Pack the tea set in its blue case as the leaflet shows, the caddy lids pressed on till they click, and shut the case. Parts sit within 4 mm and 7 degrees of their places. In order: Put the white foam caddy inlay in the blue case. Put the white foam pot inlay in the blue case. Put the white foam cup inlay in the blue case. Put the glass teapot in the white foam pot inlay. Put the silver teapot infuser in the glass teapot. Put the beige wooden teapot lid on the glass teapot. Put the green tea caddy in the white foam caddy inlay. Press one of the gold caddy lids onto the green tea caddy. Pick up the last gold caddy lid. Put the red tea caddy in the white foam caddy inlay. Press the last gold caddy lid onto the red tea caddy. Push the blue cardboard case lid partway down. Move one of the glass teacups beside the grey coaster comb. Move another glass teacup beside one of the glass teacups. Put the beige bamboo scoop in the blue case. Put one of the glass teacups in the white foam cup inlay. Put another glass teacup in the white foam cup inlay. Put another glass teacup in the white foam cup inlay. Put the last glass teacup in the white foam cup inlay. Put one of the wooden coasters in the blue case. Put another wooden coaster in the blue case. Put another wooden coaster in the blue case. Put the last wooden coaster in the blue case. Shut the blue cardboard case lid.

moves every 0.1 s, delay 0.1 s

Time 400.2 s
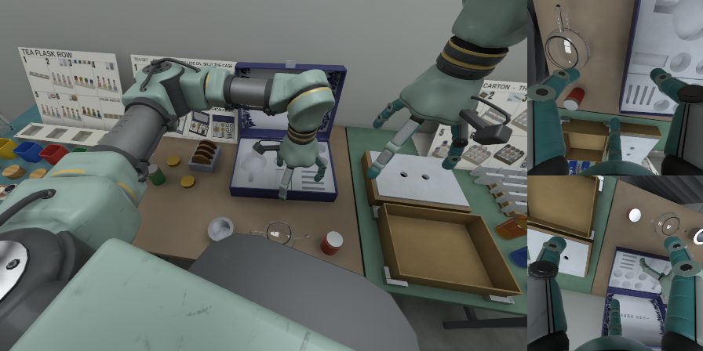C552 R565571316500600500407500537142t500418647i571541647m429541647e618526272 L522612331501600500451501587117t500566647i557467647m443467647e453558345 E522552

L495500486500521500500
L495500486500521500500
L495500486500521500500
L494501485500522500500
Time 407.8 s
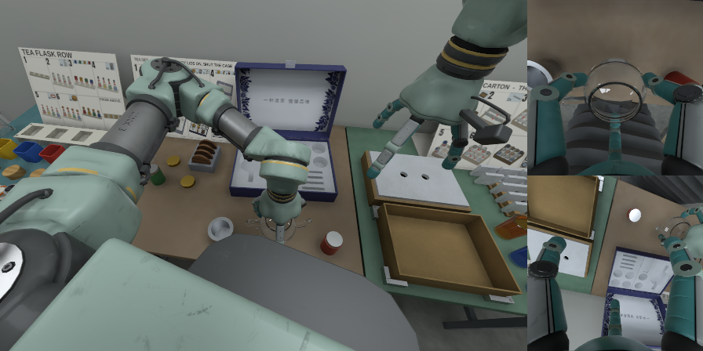C552 R565571316500600500407500537142t500418647i571541647m429541647e618526272 L511625306500600500586500550087t500551647i544474646m456475646e455556345 E522552

L489484528500478500500
L489485528500478500500
L489485528500478500500
L489485528500478500500
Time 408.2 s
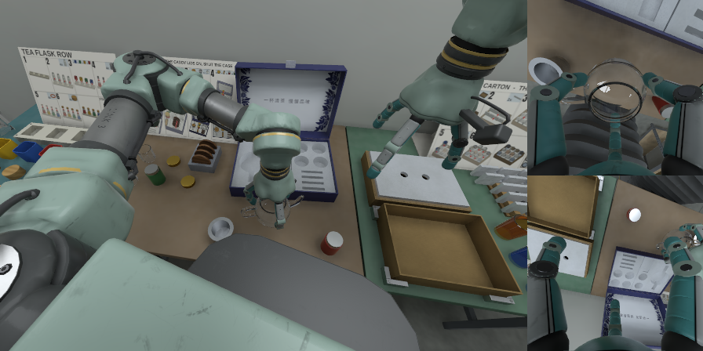C552 R565571316500600500407500537142t500418647i571541647m429541647e618526272 L507620316500600499571500570087t500551647i544474646m456475646e445553344 E522552

L490486528501478501500
L490486528500478501500
L490489529500478500500
L490493531500478500500
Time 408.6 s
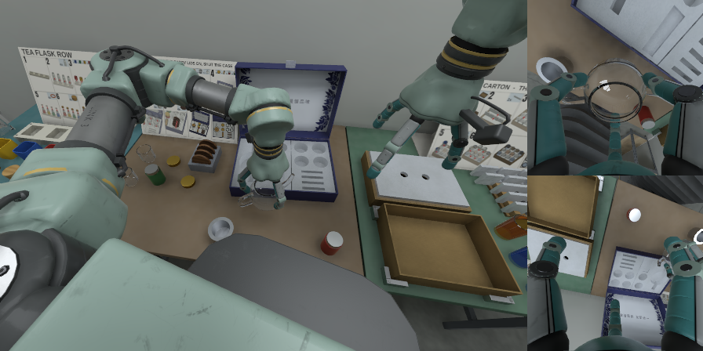C552 R565571316500600500407500537142t500418647i571541647m429541647e618526272 L504616326500600499551501586087t500551647i544474646m456475646e437551343 E522552

L490497533501478500500
L490499534501478500500
L491500535501478500500
L491500535500478500500
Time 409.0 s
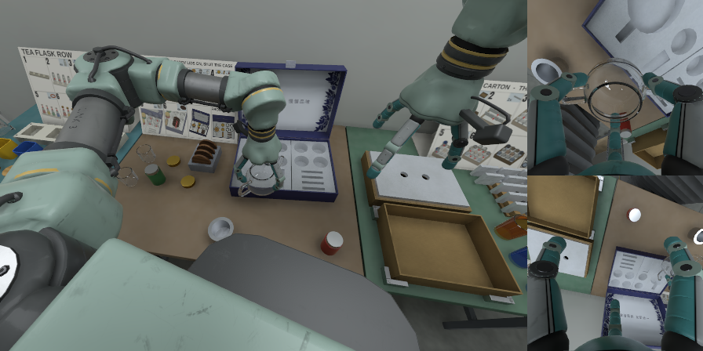C552 R565571316500600500407500537142t500418647i571541647m429541647e618526272 L501615337500600500527500596087t500551647i544474646m456475646e431551342 E522552

L491500536500478500500
L491500536500478500500
L491500535501478500500
L490500535501478500500
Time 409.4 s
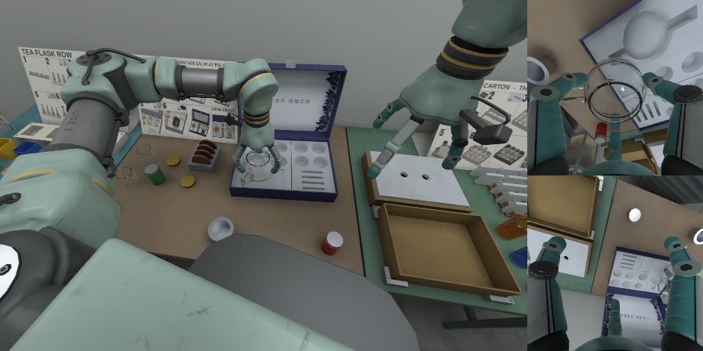C552 R565571316500600500407500537142t500418647i571541647m429541647e618526272 L498616350500600499501501600087t500551647i544474646m456475646e428552341 E522552

L491500535501478500500
L491500535501478500500i483511498m518509498
L492501535501478500500
L492504534500479500500
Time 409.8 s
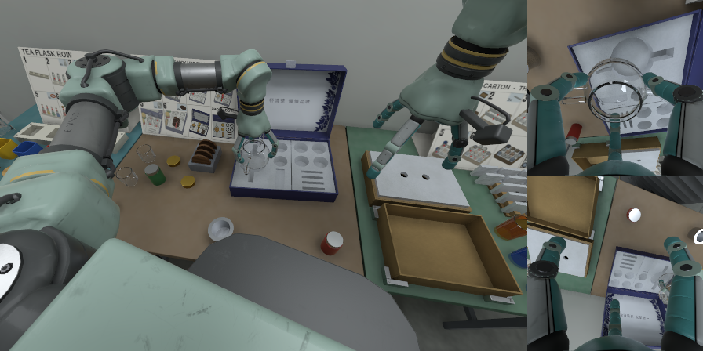C552 R565571316500600500407500537142t500418647i571541647m429541647e618526272 L495617362501600500475501597087t500551647i545475646m456474647e427553341 E522552

L493513526500483500500
L495522517500489500500
L497524508501494500500
L499519503
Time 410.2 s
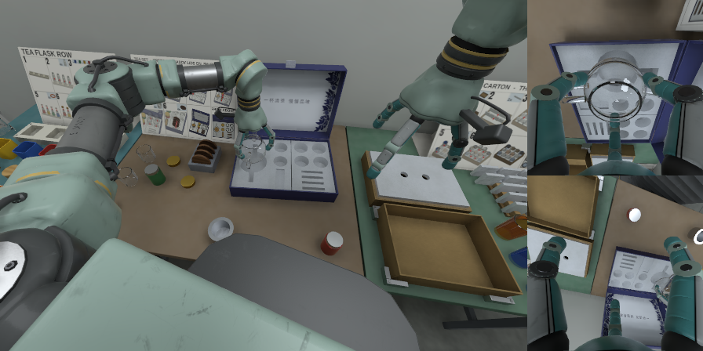C552 R565571316500600500407500537142t500418647i571541647m429541647e618526272 L493622371501600499458501591087t500552647i545475647m457474647e428556341 E522552

L500511500m516510497
hold
hold
hold
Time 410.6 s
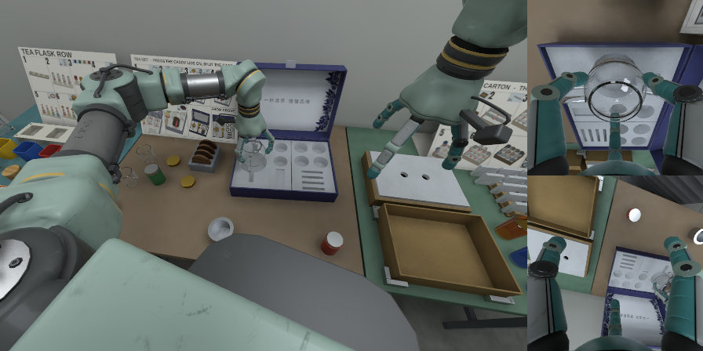C552 R565571316500600500407500537142t500418647i571541647m429541647e618526272 L493626371501600500457500590087t500552647i545475647m456475647e429560341 E522552

hold
hold
L501498498
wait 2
L501499498
L501501498
L501503498
L501505498
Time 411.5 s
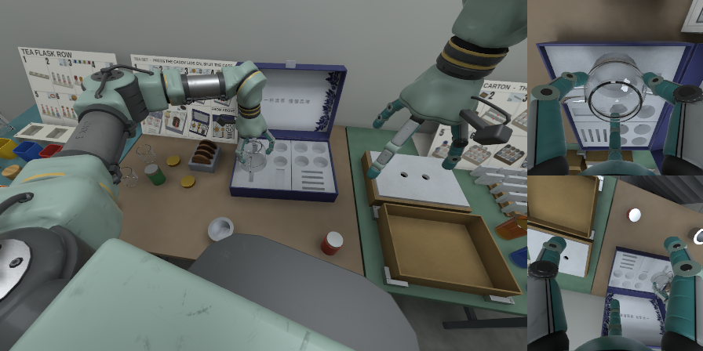C552 R565571316500600500407500537142t500418647i571541647m429541647e618526272 L493627371501600500457500590086t500552647i545475647m456475647e429560341 E522552

L501505498
L501505498
L501505498i482509497
L501505499
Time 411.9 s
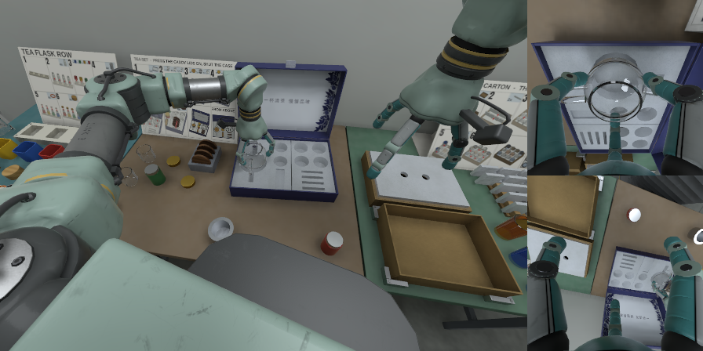C552 R565571316500600500407500537142t500418647i571541647m429541647e618526272 L493629371501600500457500590086t500552647i545475647m456475647e429561341 E522552

L501505499
L500505499
L500505498
L500506498
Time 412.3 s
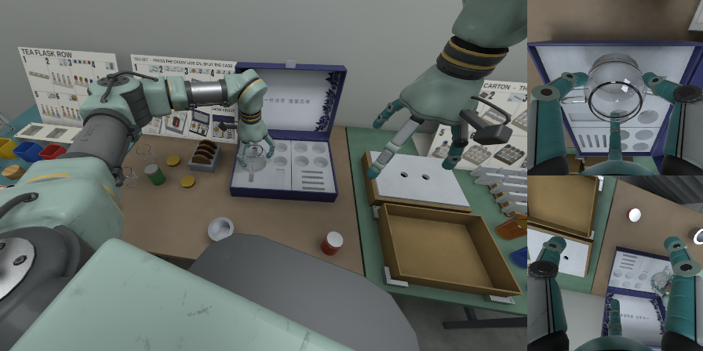C552 R565571316500600500407500537142t500418647i571541647m429541647e618526272 L494632371501600500457500590086t500552647i544475647m456475647e430563341 E522552

L500506498
L500506498
L500505499
L500505499
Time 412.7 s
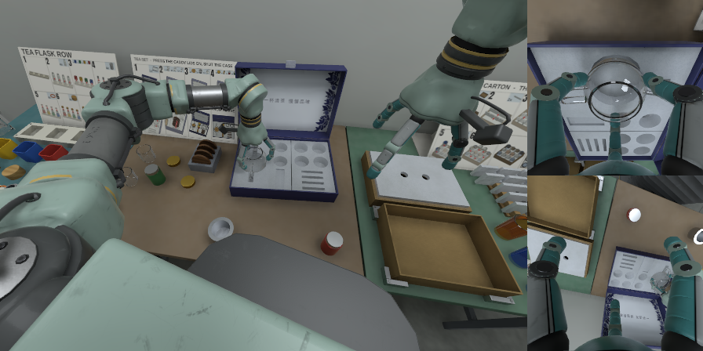C552 R565571316500600500407500537142t500418647i571541647m429541647e618526272 L494635371501600500457500590086t500552647i544475647m456475647e430564341 E522552

L500505499
L499505499
L499505499
L500505499
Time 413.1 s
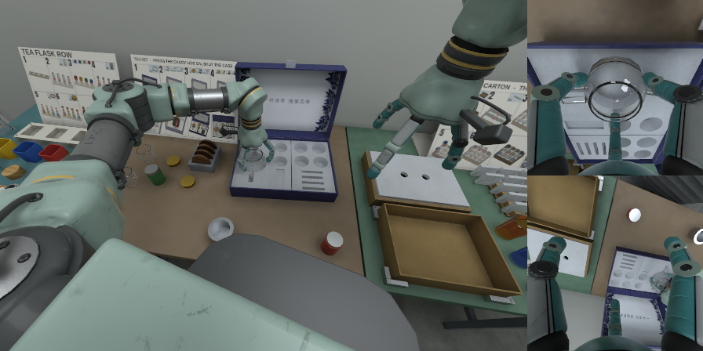C552 R565571316500600500407500537142t500418647i571541647m429541647e618526272 L493637371501600500457500590086t500552647i544475647m456475647e430566341 E522552

hold
L500498499
hold
hold
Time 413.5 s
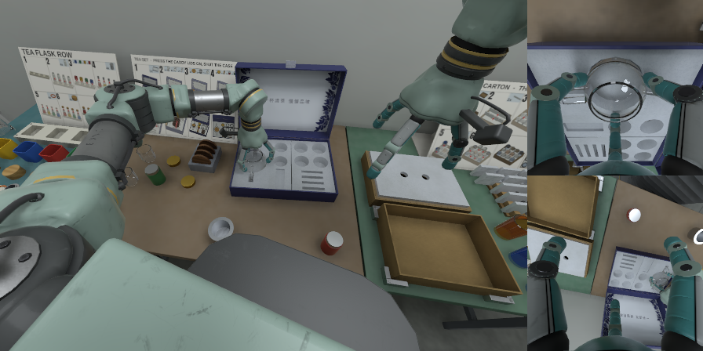C552 R565571316500600500407500537142t500418647i571541647m429541647e618526272 L493638371500600500457500590086t500552647i544475646m456475647e430566341 E522552

hold
L500498498
hold
Li484510498m515510498
Lt500494500i492505500m507505500
Lt500501500i500499500m500499500
Lt500502500i501499500m499499500
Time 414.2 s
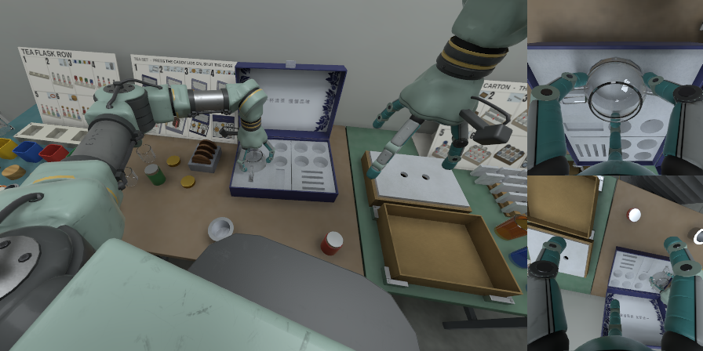C552 R565571316500600500407500537142t500418647i571541647m429541647e618526272 L493638371501600500457500590087t500552647i544475647m456475647e430566341 E522552

L500499499t500503500i502499500m498498500
Lt500503500i503498500m497498500
Lt500508500i508496500m493496500
Li507496500m493496500
hold
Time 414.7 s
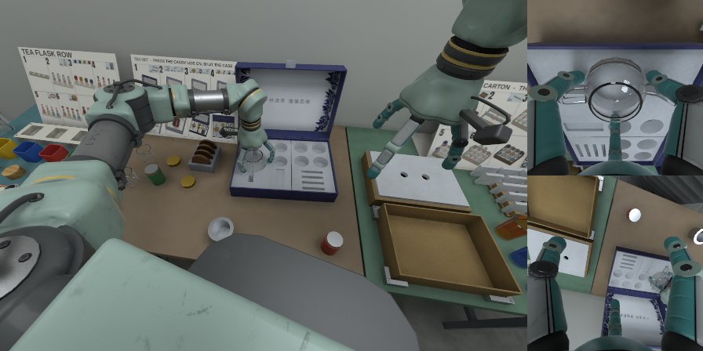C552 R565571316500600500407500537142t500418647i571541647m429541647e618526272 L493638371501600500457500590101t500559647i550471647m450471647e430566341 E522552

hold
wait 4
R500498498 L500497498
R500494498e499496501 L500493498e504495501
R500485498e499487501 L500485499e504487501
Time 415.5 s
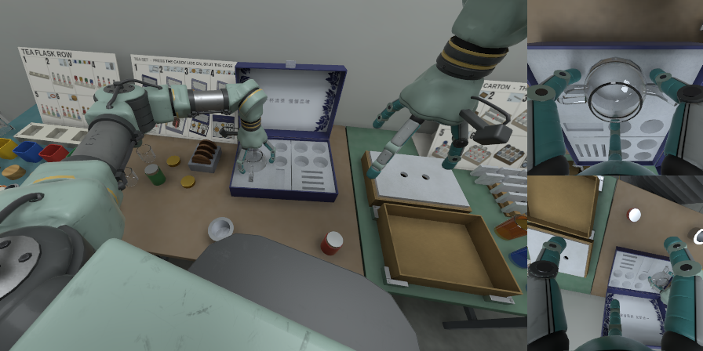C552 R565571316500600500407500537142t500418647i571541647m429541647e618526272 L493638371501600500457500590108t500562647i553469647m447469647e430566341 E522552

R500476499e499478501 L500475499e504479501
R500468499e498471501 L500468499e503472501
R500467499e498470501 L500466498e503471501
R500469498e499472501 L500469498e504472501
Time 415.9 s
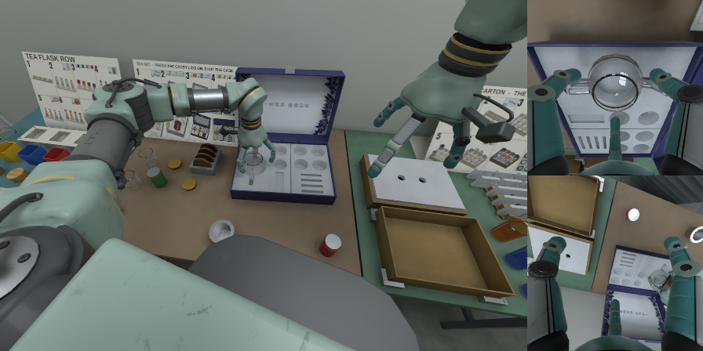C552 R565570316500600500407500537142t500418647i571541647m429541647e618525272 L493637371501600500457500590108t500562647i553469647m447469647e430565341 E522552

R500471498e499473501 L500471498e504473501
R500473499e500475501 L500473499e504475501
R500477499e500478502 L500477499e504477501
R500485499e501485502 L500484499e505484500
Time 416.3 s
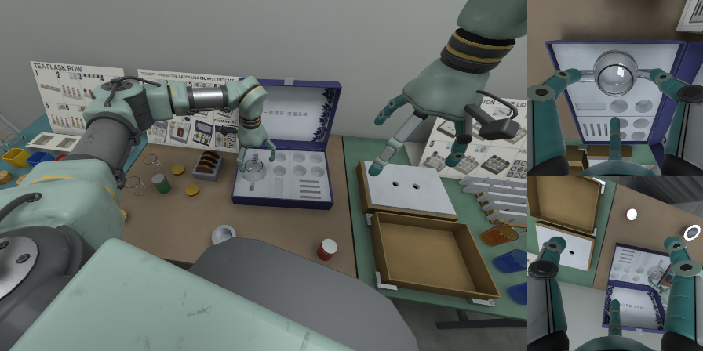C552 R565569316500600500407500537142t500418647i571541647m429541647e618525272 L493636371501600500457500590108t500562647i553469647m447469647e430565341 E522552

hold
hold
hold
L500498499500500500500
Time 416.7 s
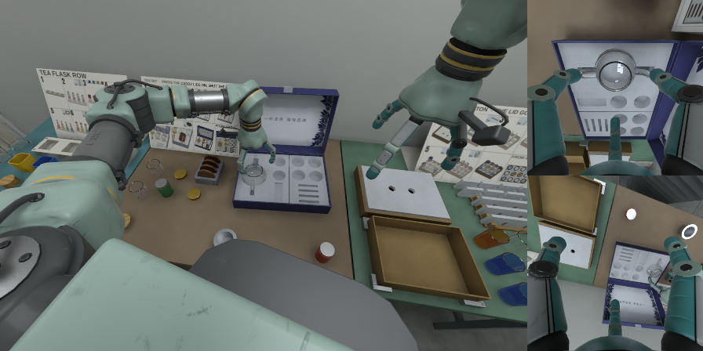C552 R565571316500600500407500537142t500418647i571541647m429541647e618526272 L493638371501600500457500590108t500562647i553469647m447469647e430567341 E522552

hold
hold
R500498498 L496499488
L493500477
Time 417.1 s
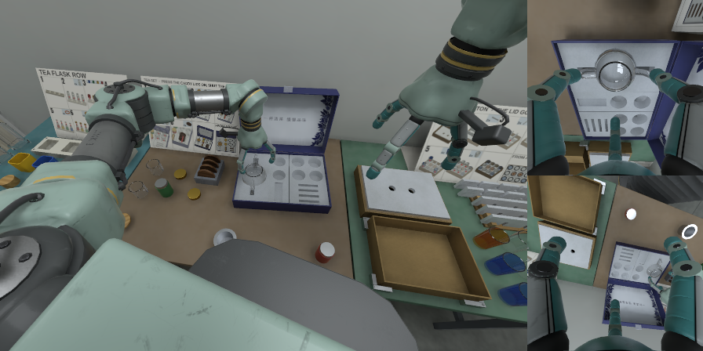C552 R565571316500600500407500537142t500418647i571541647m429541647e618526272 L493638371501600500457501590108t500562647i553469647m447469647e430566341 E522552

L488502464
L485502456
L483503451
L483503449
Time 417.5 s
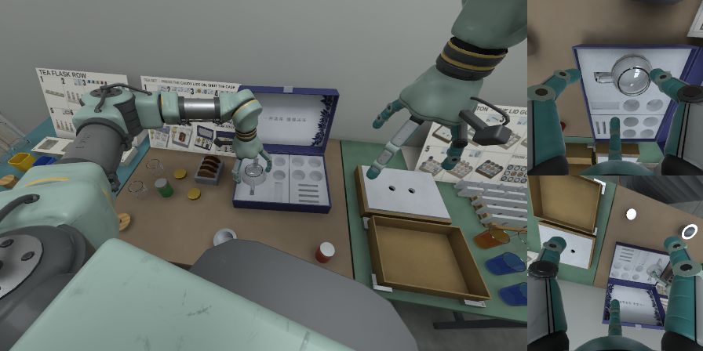C552 R565571316500600500407500537142t500418647i571541647m429541647e618526272 L489639360501600500457500590108t500562647i553469647m447469647e424567338 E522552

L483503448
L483504447
L484504448
L484505448
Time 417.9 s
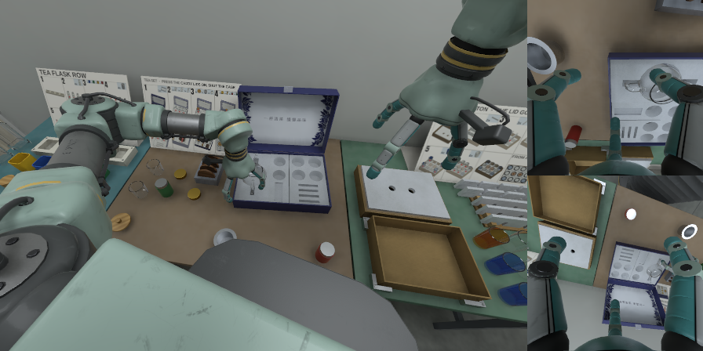C552 R565571316500600500407500537142t500418647i571541647m429541647e618526272 L484641343501600500457500590108t500562647i553469647m447469647e415569335 E522552

L484507448
L483510448
L483513450
L484515452
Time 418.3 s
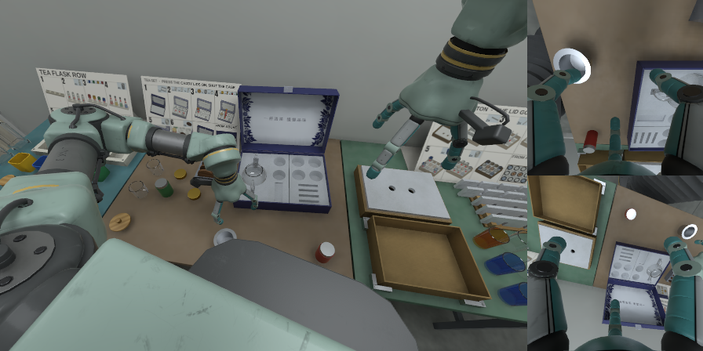C552 R565571316500600500407500537142t500418647i571541647m429541647e618526272 L478644326501600500457500590108t500562647i553469647m447469647e409572331 E522552

L486516456e494513493
L488516461500500501500
L490513469
L493509476
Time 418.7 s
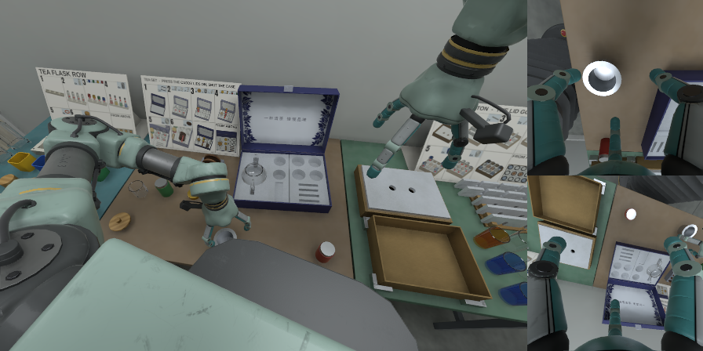C552 R565570316500600500407500537142t500418647i571541647m429541647e618526272 L473649312500600500457500590108t500562647i553469647m447469647e406576328 E522552

L496504485
hold
hold
hold
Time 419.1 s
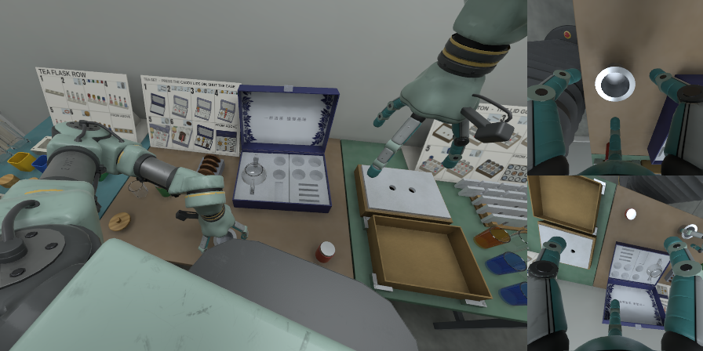C552 R565570316500600500407500537142t500418647i571541647m429541647e618526272 L472651307500600500457500590108t500562647i553469647m447469647e406579327 E522552

hold
L501506499
L502514500
L502520499
L502520499
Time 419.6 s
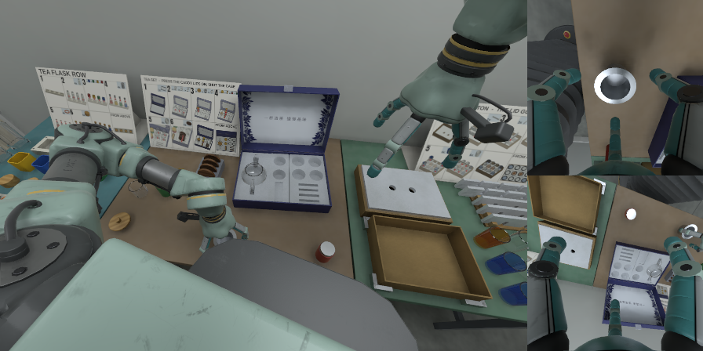C552 R565570316500600500407500537142t500418647i571541647m429541647e618526272 L472654307500600500457500590108t500562647i553469647m447469647e406580327 E522552

L501514499
hold
L501502499
hold
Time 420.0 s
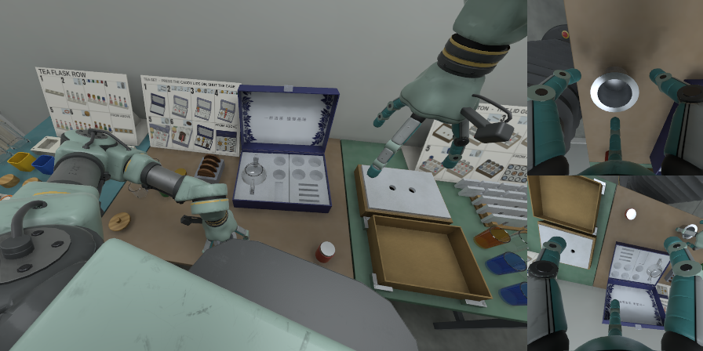C552 R565570316500600500407500537142t500418647i571541647m429541647e618526272 L472658307500600500457500590108t500562647i553469647m447469647e407583326 E522552

hold
hold
Lt500493500i496502500m503502500
hold
Li496502500m503502500
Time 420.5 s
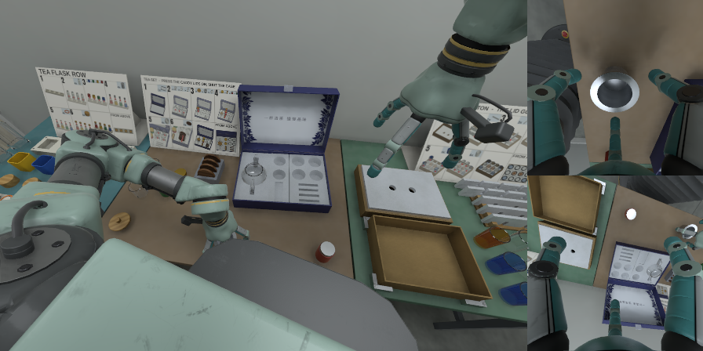C552 R565570316500600500407500537142t500418647i571541647m429541647e618526272 L472659307500600500457500590103t500559647i552470647m448470647e407584326 E522552

Li496502500m504502500
Li496502500
Li496502500m504502500
Lt500498500i496503500m504502500
Lt500497500i496503500m504502500
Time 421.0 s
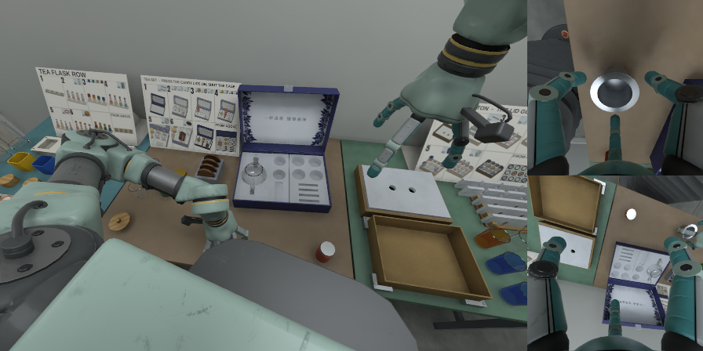C552 R565570316500600500407500537142t500418647i571541647m429541647e618526272 L472659307500600500457500590093t500555647i546473647m453473647e407584326 E522552

Lt500497500i496503500m504502500
Lt500497500i496502500m504502500
Lt500497500i496502500m504502500
Lt500495500i496502500m504502500
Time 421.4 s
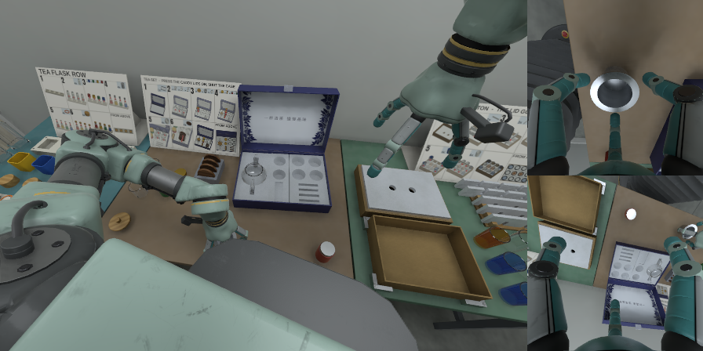C552 R565570316500600500407500537142t500418647i571541647m429541647e618526272 L472659307500600500457500590084t500552647i542476647m457475647e407584326 E522552

Lt500495500i496502500m504503500
Lt500495500i496502500m504503500
Lt500495500i496502500m504503500
Lt500495500i496503500m505502500
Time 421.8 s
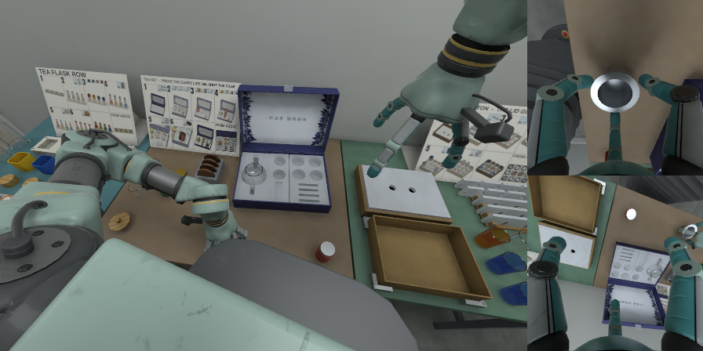C552 R565570316500600500407500537142t500418647i571541647m429541647e618526272 L472659307500600500457500590073t500546647i537478647m462478647e407584326 E522552

Lt500495500i496503500m505502500
Lt500499500i499501500m501501500
Lt500496499i494503499m505504499
Lt500493498i490505497m510506497
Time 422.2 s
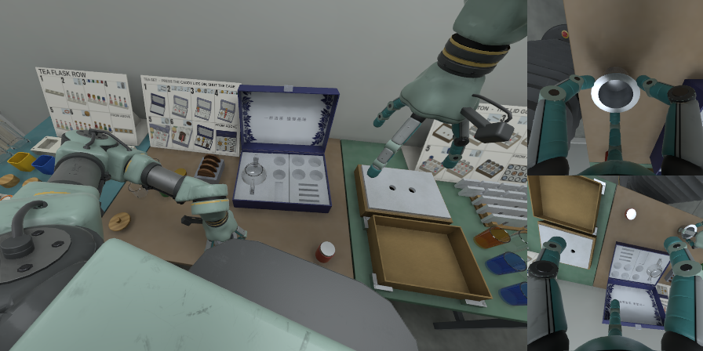C552 R565570316500600500407500537142t500418647i571541647m429541647e618526272 L472659307500600500457500590068t500543647i536480647m464479647e407584326 E522552

Lt500492498i489506497m511506497
Lt500491499i490506498m510506498
Lt500493500i492504499m508504499
Lt500494500i492504499m507504499
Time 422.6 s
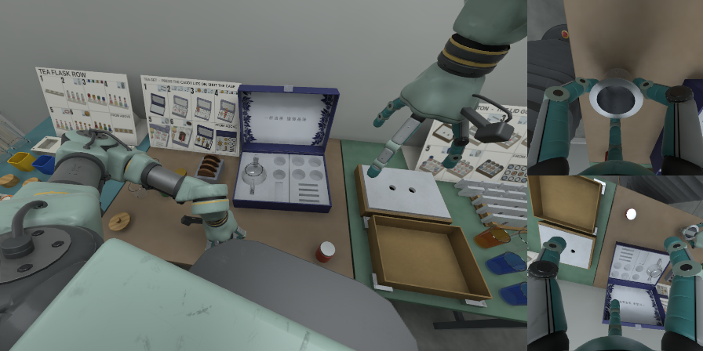C552 R565570316500600500407500537142t500418647i571541647m429541647e618526272 L472659307500600500457500590051t500536646i528484645m472484645e407584326 E522552

Lt500494499
hold
L500497499m508504498
L501489502
L502480506
L505471514
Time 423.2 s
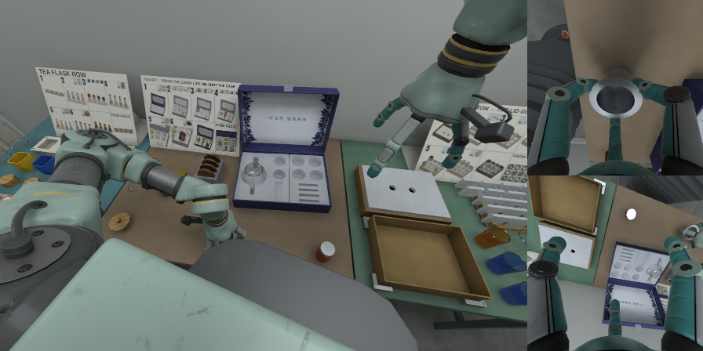C552 R565570316500600500407500537142t500418647i571541647m429541647e618526272 L472658307500600500457500590051t500535646i528484646m472484646e407583326 E522552

L508467522
L511466529
L512466533
L512467534e507474511
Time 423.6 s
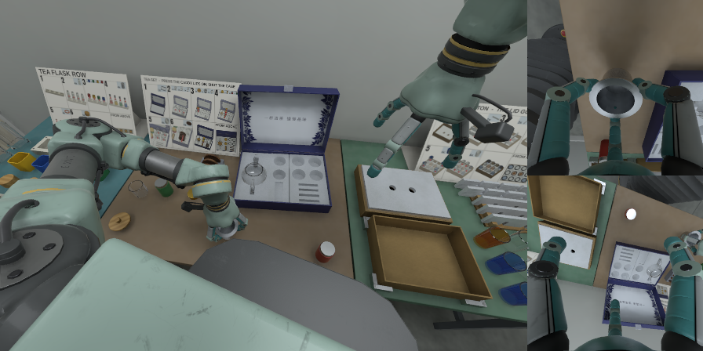C552 R565570316500600500407500537142t500418647i571541647m429541647e618526272 L475648314500600500457500590051t500535646i528484646m472484646e407577329 E522552

L512468535
L513471537
L514476539499500499500
L514484542498500499500
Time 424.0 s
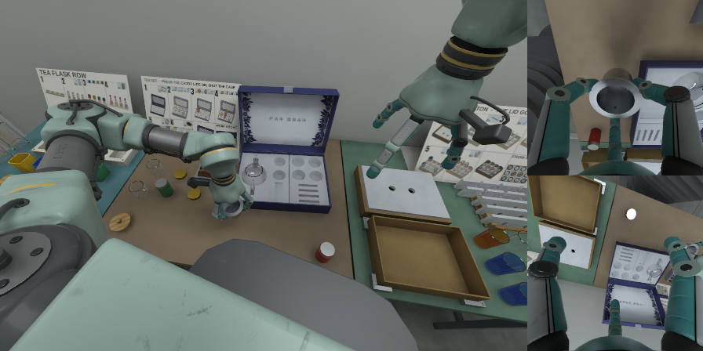C552 R565571316500600500407500537142t500418647i571541647m429541647e618526272 L479639326500600500457500590051t500535646i528484646m472484646e410570332 E522552

L515490544
L514495545498500499500
L515497546498500498500
L515498546498500498500
